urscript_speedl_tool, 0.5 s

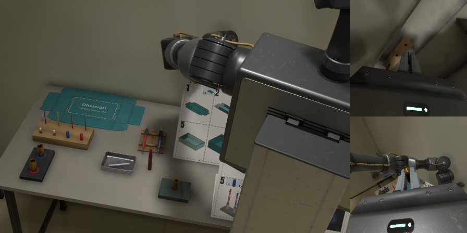R 265 746 1144, -72 0 70, 70 1 72, 10. L 294 1118 1394, 11 99 5, 32 1 -95, 6. Base. Camera 1950, 6 65 76, 100 -9 0

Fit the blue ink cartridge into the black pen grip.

speedl(in_tool([0.000, 0.000, 0.000, 0.00, 0.00, 0.00]), a=5) # right
rq_move(240) # right
speedl(in_tool([-0.010, -0.002, -0.020, -0.01, 0.02, 0.28]), a=5) # left
rq_move(246) # left
set_base([0.000, 0.000, 0.000])
